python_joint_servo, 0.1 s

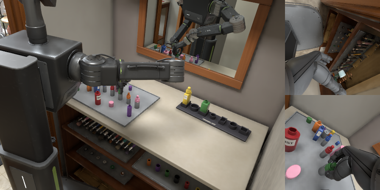R joints 88 62 -116 124 47 -36 41, 435 -163 887, 0 0 -100, 74 67 0, 20, tips 13 20 105, 21 53 106, 5 54 106, -8 34 55, -18 33 50. L joints -54 7 2 98 106 -49 56, 146 115 714, 64 -73 22, -5 25 97, 81, tips 13 10 103, 18 -89 104, 3 -90 105, -11 -90 102, -24 -88 86. Torso joints 743. Base. Camera -605 -594 1621, 80 23 -56, 32 -94 8
right.servo_j([1.531, 1.078, -2.029, 2.165, 0.820, -0.624, 0.709])
right.gripper.move(0.020)
right.move_thumb(0.013, 0.020, 0.105)
right.move_index(0.021, 0.053, 0.106)
right.move_middle(0.005, 0.054, 0.106)
right.move_ring(-0.008, 0.034, 0.055)
right.move_little(-0.018, 0.033, 0.050)
left.servo_j([-0.950, 0.124, 0.039, 1.703, 1.857, -0.861, 0.972])
left.gripper.move(0.081)
left.move_thumb(0.013, 0.010, 0.103)
left.move_index(0.018, -0.089, 0.104)
left.move_middle(0.003, -0.090, 0.105)
left.move_ring(-0.011, -0.090, 0.102)
left.move_little(-0.024, -0.088, 0.086)
torso.move(0.743)
base.move(0.000, 0.000, 0.000)

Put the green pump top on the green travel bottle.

right.servo_j([1.567, 1.090, -2.030, 2.184, 0.865, -0.640, 0.686])
right.gripper.move(0.006)
right.move_thumb(0.013, 0.027, 0.103)
right.move_index(0.020, 0.049, 0.105)
right.move_middle(0.005, 0.052, 0.104)
right.move_little(-0.018, 0.033, 0.049)
